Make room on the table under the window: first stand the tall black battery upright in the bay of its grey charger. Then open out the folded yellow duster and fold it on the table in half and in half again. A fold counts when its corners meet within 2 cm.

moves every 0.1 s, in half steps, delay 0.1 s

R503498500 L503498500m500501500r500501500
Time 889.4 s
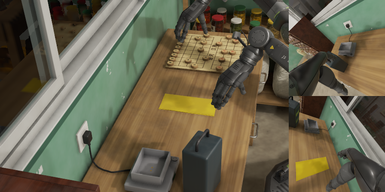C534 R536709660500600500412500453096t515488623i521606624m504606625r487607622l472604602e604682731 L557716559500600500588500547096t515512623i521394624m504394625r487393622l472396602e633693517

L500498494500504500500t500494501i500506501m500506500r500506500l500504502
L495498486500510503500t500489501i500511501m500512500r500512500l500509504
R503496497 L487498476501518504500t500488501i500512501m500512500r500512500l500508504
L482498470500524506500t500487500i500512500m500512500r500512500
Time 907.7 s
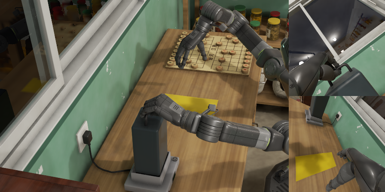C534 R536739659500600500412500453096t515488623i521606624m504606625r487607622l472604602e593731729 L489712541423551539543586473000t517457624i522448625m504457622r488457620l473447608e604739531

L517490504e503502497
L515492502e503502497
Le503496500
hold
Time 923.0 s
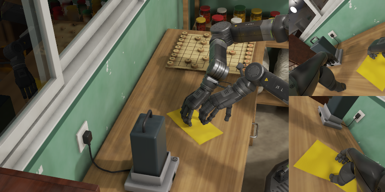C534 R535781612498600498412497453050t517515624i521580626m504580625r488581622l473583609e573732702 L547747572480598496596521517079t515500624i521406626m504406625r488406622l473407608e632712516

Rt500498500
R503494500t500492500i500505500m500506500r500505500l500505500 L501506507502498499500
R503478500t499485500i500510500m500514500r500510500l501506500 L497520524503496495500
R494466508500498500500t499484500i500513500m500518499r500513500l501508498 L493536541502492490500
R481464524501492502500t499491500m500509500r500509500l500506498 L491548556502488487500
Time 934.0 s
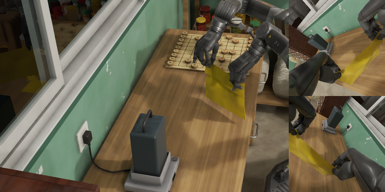C534 R551737648499600498423498436000t516534624i524548625m503550626r488547622l472588610e599709735 L574737609498600500594502534000t514464625i518450625m504453625r488453622l472413610e622687542

hold
hold
hold
hold
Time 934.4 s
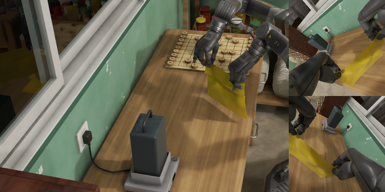C534 R551737648499600498423498436000t516534624i524548625m503550626r488547622l472588610e599709735 L574737609498600500594502534000t514464625i518450625m504453625r488453622l472413610e622687542

hold
hold
hold
hold
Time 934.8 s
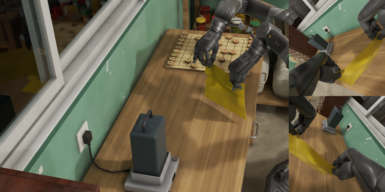C534 R551737648499600498423498436000t515534624i524548625m503550626r488547622l472588610e599709735 L574737609498600500594502534000t514464625i518450625m504453625r488453622l472413610e622687542

hold
hold
hold
hold
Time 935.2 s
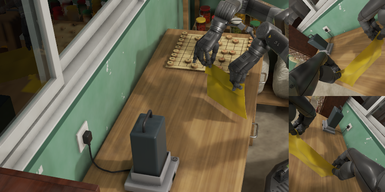C534 R551737648499600498423498436000t515534624i524548625m503550626r488547622l472588610e599709735 L574737609498600500594502534000t514464625i518450625m504453625r488453622l472413610e622687542

hold
hold
hold
hold
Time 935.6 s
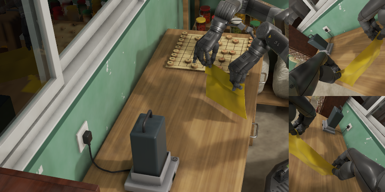C534 R551737648499600498423498436000t515534624i524548625m503550626r488547622l472588610e599709735 L574737609498600500594502534000t514464625i518450625m504453625r488453622l472413610e622687542

hold
hold
hold
hold
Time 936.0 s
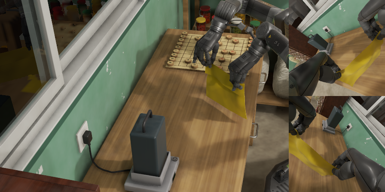C534 R551737648499600498423498436000t515534624i524549625m503550626r488547622l472588610e599709735 L574737609498600500594502534000t514464625i518450625m504453625r488453622l472413610e622687542

hold
hold
hold
hold
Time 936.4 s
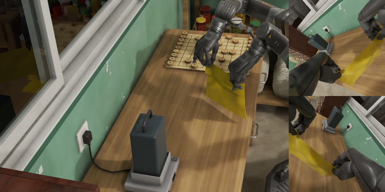C534 R551737648499600498423498436000t515534624i524549625m503550626r488547622l472588610e599709735 L574737609498600500594502534000t514464625i518450625m504453625r488453622l472412610e622687542

hold
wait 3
R491510492 L492510491
R477526486500500503500 L478526484500500503500
R469538480498500504500 L467538478498500504500
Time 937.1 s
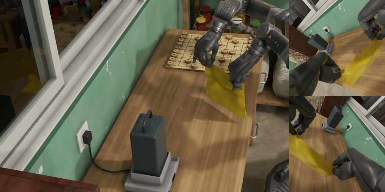C534 R550738648499600498423498436000t515534624i524549625m503550626r488547622l472588610e598710734 L572738609498600499594502534000t514464625i518450625m504453625r488453622l472412610e621689541

R465542478497500505500 L465544478498500507500
R465546478494500505500 L465546475498500507500
R465546478494500508500 L465548475497500508500e494556487
R465548478494500508500 L462548475496500511500e492576488
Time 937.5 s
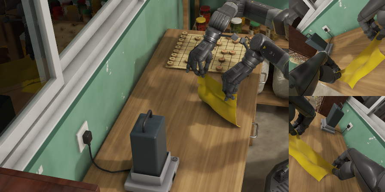C534 R542748643496600496423494436000t515534624i524549625m503550626r488547622l472588610e594712732 L564748604494600498594506534000t514464625i518450625m504453625r488453622l472412610e620696539

R463548476494500508500 L463550476496500511500e495576491
R462546478492500509500 L463548476496500511500e499570493
R465544478491500511500 L463546476496500514500e500564494
R466542479489500512500 L465542475495500515500e502566496
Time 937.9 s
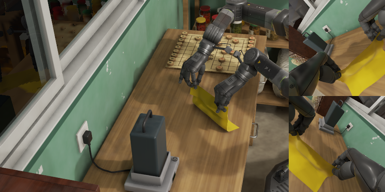C534 R533758638490599491424487436000t515534624i524549625m503550626r488547622l472588610e591716729 L556758599487599496593514534000t514464625i518450625m504453625r488453622l472412610e620711537

R465540478491500514500 L465540475495500515500e505560496
R465536478491500514500 L466538477495500515500e507554499
R466536479489500515500 L466536477495500518500e508554501
R469532482488500516500 L469532480493500519500e510556502
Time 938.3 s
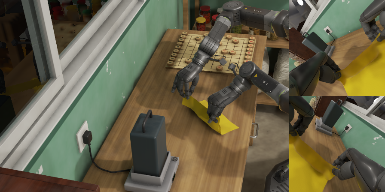C534 R525767634481597484426476438000t515534624i524548625m503550626r488547622l472588610e588720726 L548766595477597492591524533000t514464625i518450625m504453625r488453622l472412610e621722537

R473524484486500515500 L473526481493500519500e510554502
R480514486488500513500 L478518484495500518500e510544502
R486510491491500511500 L487512488496500514500e507534502
R495504494495500507500 L493504492497500508500e504518502
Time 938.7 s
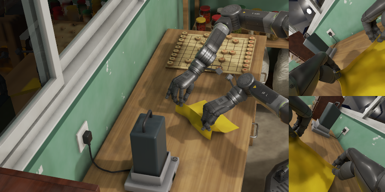C534 R519772630472593476429463440000t515534624i524548625m503550626r488547622l472588610e587724724 L542772591465593488587537532000t514464625i518450625m504453625r488453622l472412610e623732537

hold
hold
hold
R499484498497500505500 L500486497498500507500
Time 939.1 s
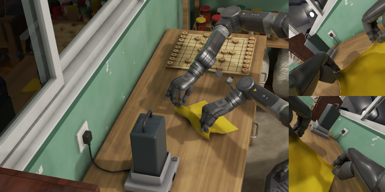C534 R519772630470592475429461441000t515534624i524548625m503550626r488547622l472588610e587724724 L541772591463592487587539531000t514464625i518450625m504453625r488453622l472412610e623732537

R496472498492500509500 L499474496496500511500
R498472501491500511500 L502474496496500514500
R504484502492500509500 L504484499496500514500
R510500505494500508500 L510502502496500511500
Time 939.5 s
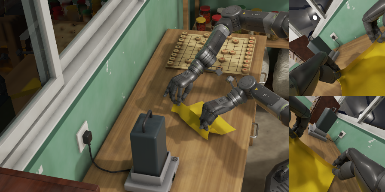C534 R518768630465589470432454443000t515534624i524549625m503550626r488547622l472588610e589724726 L540768590456589485583546530000t514464625i518450625m504453625r488453622l472412610e623732536

R515514508495500507500 L515514505
R519518510 L521520508
R521518511 L522518510498500501500
R521516511 L522518510e501508507
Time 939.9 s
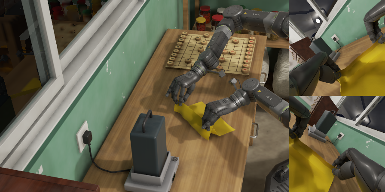C534 R520771631462587468434450444000t515534624i524549625m503550626r488547622l472588610e592725728 L543771592453587484582550529000t514464625i518450625m504453625r488453622l472412610e624735537

R519518510 L521518508
R515518508503500497500 L515516505502500499500
R511520506505500496500 L511518504503500495500e505522506
R504516502505500493500 L506518500503500492500e508526506
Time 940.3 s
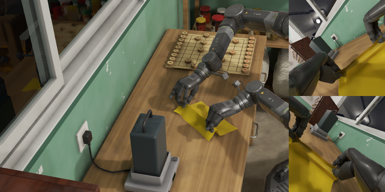C534 R524775633463587469433451444000t515534624i524549625m503550626r488547622l472588610e593725729 L546775594453587484582549530000t514464625i518450625m504453625r488453622l472412610e625738538

R502514499506500492500 L503516500504500489500e505524506
R502506499 Le504512505
R503502500503500497500 L502500499
hold
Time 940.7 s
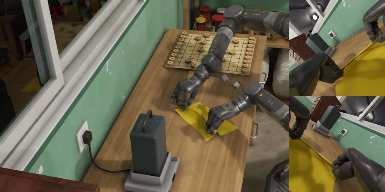C534 R524779633466590471431456443000t515534624i524548625m503550626r488547622l472588610e592725728 L547779594459590486584544531000t514464625i518450625m504453625r488453622l472412610e626741538

hold
hold
hold
R490496495505500496500 L493498492500500494500
R479496489509500492500 L482496486504500489500
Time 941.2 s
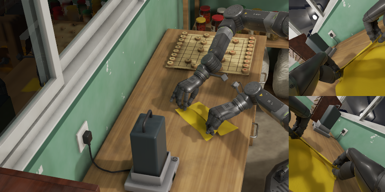C534 R524779633467590472431457442000t515534624i524549625m503550626r488547622l472588610e591725727 L546779594459590486585544531000t514464625i518450625m504453625r488453622l472412610e626741538

R470494481511500488500 L470494481507500483500
R466496479514500485500 L465494478508500479500
R466494479515500484500 L465494478508500479500e487476506
R467494478515500481500 L467496478508500479500e484466506
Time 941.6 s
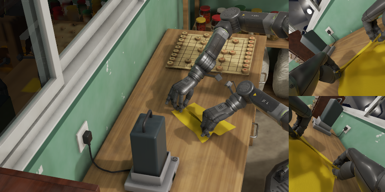C534 R518779630476595480427469439000t515534624i524549625m503550626r488547622l472588610e584726720 L540778590471595490589531532000t514464625i518450625m504453625r488453622l472412610e624737539

R469496480515500481500 L470496478509500476500e482458510
R470496481518500481500 L472498480510500475500e483464517
R476498484517500483500 L474498483509500476500
R480500486515500484500 L480500486507500481500
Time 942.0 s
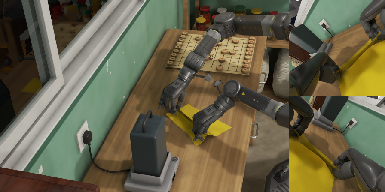C534 R511778626490599491424487436000t515534624i524549625m503550626r488547622l472588610e576726710 L534779587487599496593514534000t514464625i518450625m504453625r488453622l472412610e621730542

R485500489512500487500e476494463 L485500489505500485500
R489500494508500491500 L491500492505500488500
R496498498505500496500
hold
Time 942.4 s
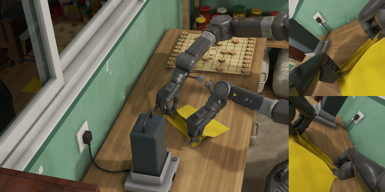C534 R509779624498600498423498436000t515534624i524549625m503550626r488547622l472588610e573725705 L531779585497600499594503534000t514464625i518450625m504453625r488453622l472412610e619729545

R503498500
hold
hold
R503502500t502518493i496491496m501498498r499504501l501502499 L504504499t503482493i502510496m500501498r499496501l500498499
R504508502t500498500i498510502m500516502r498521503l500503499 L506508498t502502500i503491502m499482503r498482503l500497499
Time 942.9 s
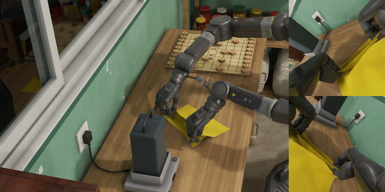C534 R509779624499600499423499436000t515534624i524549625m503549626r488547622l472588610e573725705 L531779585498600500594502534000t514464625i518450625m504453625r488453622l472412610e619729545

R505510503t500475501i500532503m500536502r496538502l500505498 L507512499t501526501i503465502m499460503r499461501l501497499
R505512503t500465501i500543500m500538500r499537500l500506498 L506514500t500534500i501458501m500458501r499459499
R503510500t499461499i499533498r500523498l501503499 L500506500t500531499i501465497m501469498r500476498l501496499
R500508497t500471496i498519496m501514497r502508498l501503499 L496506498t500517498i501477495m501480496r501493499l500496499
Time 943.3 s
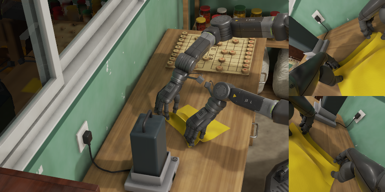C534 R509780625498600499423498436044t516519625i523576628m504580627r485580624l472591609e573725705 L532780585498600500594502534045t515484626i521425628m503422628r486419624l473410609e620730545

R499506496t499480496i499505499m500505499r501506498 L496504498t500511499i500492498m501488497r501496499
R499504496t498488497r502505499 L497504497t500508499i500499500m500498500
R497500497t498495498i500499500 L499502498t499506499i500503501m500503501
R497500497t498500500 L497502500t499504499l500499500
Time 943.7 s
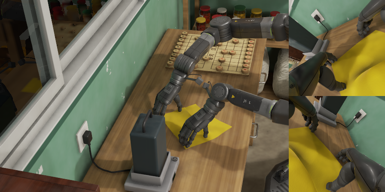C534 R508781624499600499423499436089t515489622i521594626m504592625r487592622l472594607e572726704 L530781584499600500594501534082t516500624i521405625m504403624r487408622l472406607e619730546

R498500494t499507502 L497502500m500503500
R498500494t500511503m500502501 L497502500
R496500493t501512502 L496500498t499499500
R496500493t501511502m500501500 L496500498m499501501
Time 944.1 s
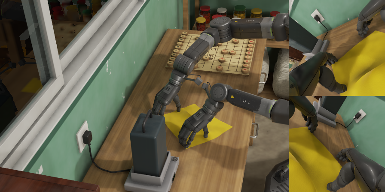C534 R507781623499600499423499436084t514494623i521593625m504593626r488593622l472594607e572726703 L529781584498600500594502534082t515504623i521407625m504407625r487407622l473406608e619730547

R496502493t501510501 L495500497t499497501
R498502494 L495500497t499496501
R498502494t501509501 L495502497t499495501
R496502493 L495502497m500498500
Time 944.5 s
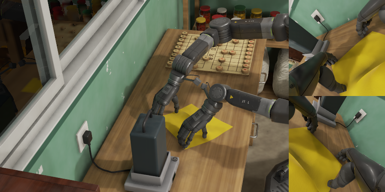C534 R506781623499600500423499436079t515499624i521593625m504593625r488593622l472594607e571726701 L528781584498600500594502534080t515503624i521407625m504409625r487407622l473406608e619730548

R496502493t501508501 L495502497t500494500
R496502493 L496502498m500497500
R496502493 L494502500t500494501
R496502493t500507501 L493502498m501497501
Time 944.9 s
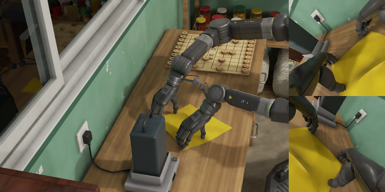C534 R505781622500600500423499436077t515501624i521593625m504593625r488593622l472594607e571726700 L527781583498600500594502534078t514500624i521407625m504408625r487407622l473406608e618729549

R496502493 L493502498t501495501
R496502493 L495502497
R496504493 L495502497
R496504493
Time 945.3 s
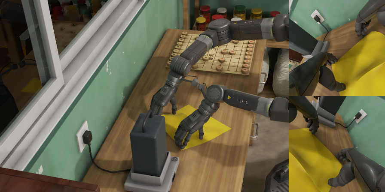C534 R504781621500600500423499436076t515502625i521593625m504593625r488593622l472594607e570727698 L525781583498600500594502534078t514499624i521407625m504406626r487407622l473406608e618729551

Rt501505500 L499502498t502496500
L499502498
Lm499500500
Lt501497501
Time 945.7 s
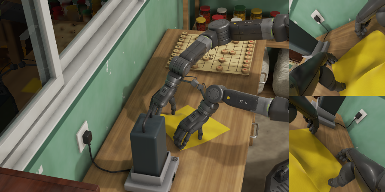C534 R503781620500600500423499436076t515502624i521593625m504593625r488593622l472594607e570727698 L525781582498600500594502534077t515498624i521407625m505406626r487407622l473406608e618729551

Rt501505501
R502498499t500508500i500493500m500495500r500495500l500495502
R502488499t500513500i500487500m500489500r500489500l500489502
R506480500i500487500m500488500r500488500l500488501 Lt501498500
R511476504498502501500t500511500i500487500m500488500r500488500l500489500 Lt501498500
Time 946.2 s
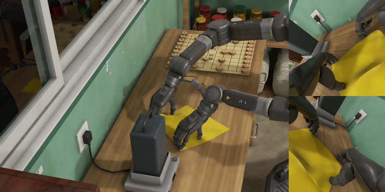C534 R503779620499600499423499436056t515512624i521581625m504584625r488584622l473583610e570726699 L524781582499600500594501534077t515498625i521407625m504407626r487407622l473406608e618729551

R519478507498504501500t500508500i500495500m500490500r500494500l500497500 Lm500500499
R525484510498506501500t500502500i500495500m500495500r500495500l500495500 Lt501498500
R530488513500506500500t500502500m500496500r500496500
R534492515500508500500m500499500 Lt501499500
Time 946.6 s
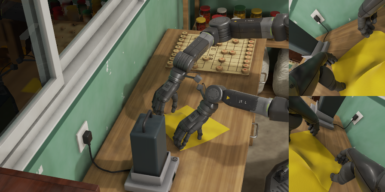C534 R508776622498600499421498439042t515518624i521574625m504575625r488576622l473577609e572725703 L525781582499600500594501534077t515498624i521407625m504407625r487407622l473406608e618729551

R536494517500508500500t501511498i500495499m500496499
R536496517500508500500t500501500i500499500m500499500
R530500513500506500500t501508499i500496500m500497500
R522508510500504500500t500496501i500502501m500501501e508494515
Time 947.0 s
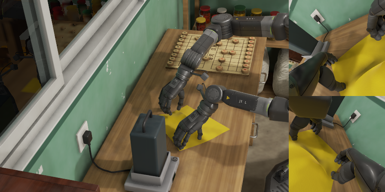C534 R515776626498600499418497443034t515523624i521571625m504572625r488574622l472576609e575724709 L525781582499600500594501534077t515498624i521407625m504407625r487407622l473406608e618729551

R515512505m500501500
R508512503500502500500 Lt501500501m500500501
R506512500
R503512500
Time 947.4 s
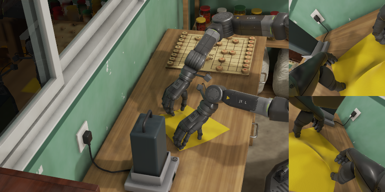C534 R516778627498600499417498444037t515521624i521573626m504573625r488574622l472576609e576724710 L525781582499600500594501534077t515498625i521407625m504407625r487407622l473406608e618729551

R502512499
R502512499 Lt500501500i500502500r500501500l500501500
R502508499 Lt500497500i500504501m500501500r500506500l500504502
Lt500492501i500506501m500503500
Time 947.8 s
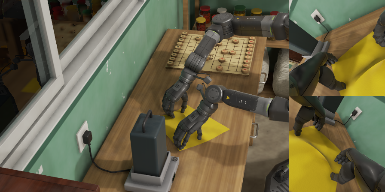C534 R516780627498600498417498444038t515520624i521573626m504573625r488574622l472576609e576725710 L525781582498600500594501534076t515498625i521408625m504407626r487408622l473408608e618729551

Lt500490500i500506500
Lt500492500l500501500
Lt500494500i500501500m500502500r500501500l500501500
Li500501500m500503500r500504500l500503500
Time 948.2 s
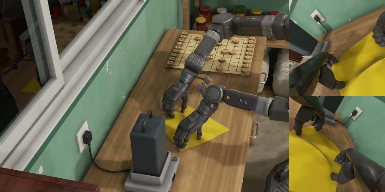C534 R516781627498600499417498444038t515520624i521573626m504573625r488574622l472576609e576725710 L525781582499600500594501534067t515494625i521414626m504410625r487413622l473412609e618729551

R503504500t500498500i500503500m500503500r500502500l500503500 Lt500498500i499500500l500503500
Rt500491500i500509500m500508500r500508500l500507500 Lt500499500
R504502502t500483500i500514500m500513500r500513500l500513500 Li500499500l500501500
R505502503t500475499i500517500m500516500r500516500l500515498 Lt501500500r500501500l500501500
R507502505t501470498i500517500m500517500r500517500l500514496
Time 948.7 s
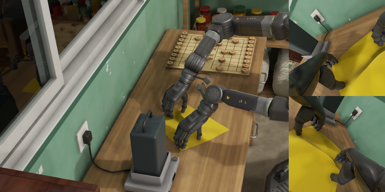C534 R517781627498600499417498444057t515512624i521584626m504583625r488584622l472587610e576725710 L525781582499600500594501534067t515495625i521414626m504412625r487417622l473415609e618729551

R508502503t501469494i500517499m500518500r500516500l500512495
Rt501476492i500513499m500515500r500515499l500511495
R504500502t501489495m500513499r500509499 Li500499500
R504500502t500505502i500503499m500509499l500504498
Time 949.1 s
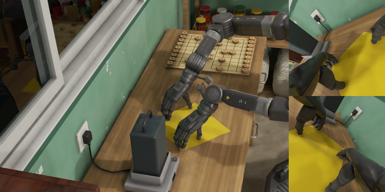C534 R517781627498600499417498444096t516477618i521605625m504604626r488604622l472602604e576725711 L525781582499600500594501534067t515495625i521414626m504412625r487417622l473416609e618729551

R505498503t499511505 Lt500501500
R507498502t499510505
Rm500499500
R504498502t500504501m500497500
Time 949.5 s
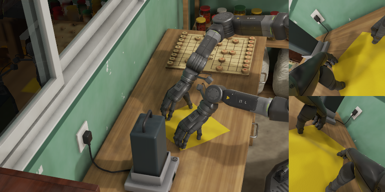C534 R518781628498600499417498444096t515485622i521604625m504611625r488606621l472604602e577725711 L524781582498600500594501534068t515495625i521413626m504412625r487417622l473416609e618729551

R504498502t500504501m500496500
R504498502t500504501
R506500500t500503501
R506500500
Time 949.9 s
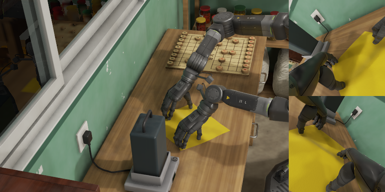C534 R519781628498600499417498444096t515488623i521604625m504607625r488606621l472604602e577724712 L524781582498600500594502534068t515496625i521413626m504412625r487417622l473416609e618729551

R507500502m500500501
hold
R505500503
hold
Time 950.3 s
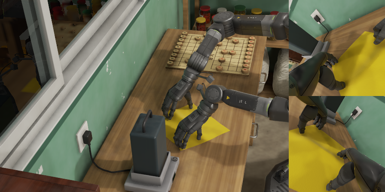C534 R519781629498600499417498444096t515490623i521604625m504607625r488606621l472604602e577724712 L524781582498600500594502534068t515496625i521413626m504412625r487417622l473416609e618729551

R507500502t501499500
hold
hold
hold
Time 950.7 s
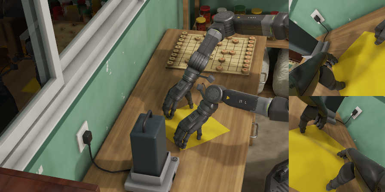C534 R520781629498600499417498444096t515489623i521604625m504607626r488606621l472604602e578724713 L524781582498600500594502534068t515496625i521413626m504412625r487417622l473416609e618729551

Rt500500499
hold
R503500500t500499499
hold
Rt501501501
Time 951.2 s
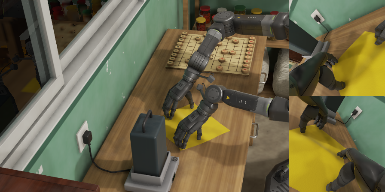C534 R520781629498600499417498444096t515488622i521604625m504607625r488606621l472604602e578724713 L524781582498600500594502534068t515496625i521413626m504412625r487417622l473416609e618729551

Rt501502501
Rt501503501m500499500
hold
Rt501503501
Rt501503500
R502500499
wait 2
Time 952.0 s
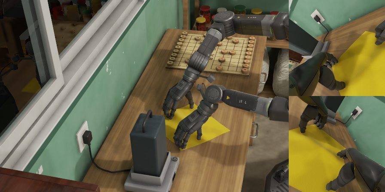C534 R520781629498600499417498444096t516491623i521604625m504606625r488606621l472604602e578724713 L524781582498600500594502534068t515496625i521413626m504412625r487417622l473416609e618729551

hold
Rt500501501
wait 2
Rt500501500
hold
Rt499501500
hold
